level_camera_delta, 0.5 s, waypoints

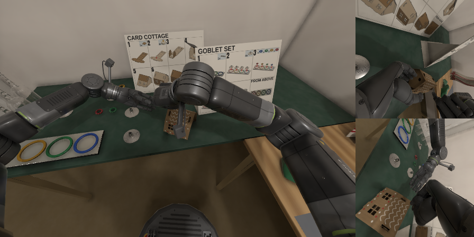R -31 331 335, 19 84 51, -96 5 28, 0, tips 21 44 80, 18 46 124, 6 43 74, -10 40 66, -22 39 59. L -112 353 388, 89 9 -44, -27 -68 -69, 49, tips 15 -15 125, 21 -79 126, 4 -79 125, -13 -80 121, -28 -82 109. Base. Head 3 40. Camera 473, -1 77 64, 100 1 0

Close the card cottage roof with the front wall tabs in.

R504506534485501505500t500501500i499502500m500500500r500500500l500500500 L512521484490485483501t500500500i500500500m500500500r500500500l500500500 B500500500
